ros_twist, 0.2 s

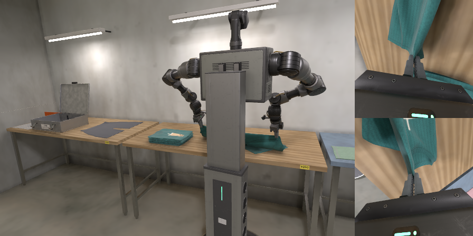R 423 -167 132, 39 -3 -92, 92 -8 39, 4. L 479 442 132, 39 -3 -92, -92 9 -39, 5. Base. Camera -1199 -413 646, 82 53 -23, 54 -84 -6

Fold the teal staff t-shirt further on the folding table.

right_twist: {linear: {x: 0.112, y: -0.009, z: 0.125}, angular: {x: 0.01, y: -0.02, z: 0.00}}
right_gripper: {position: 0.006}
left_twist: {linear: {x: 0.093, y: -0.009, z: 0.130}, angular: {x: -0.01, y: -0.04, z: 0.03}}
left_gripper: {position: 0.000}
cmd_vel: {linear: {x: 0.000, y: 0.000}, angular: {z: 0.00}}
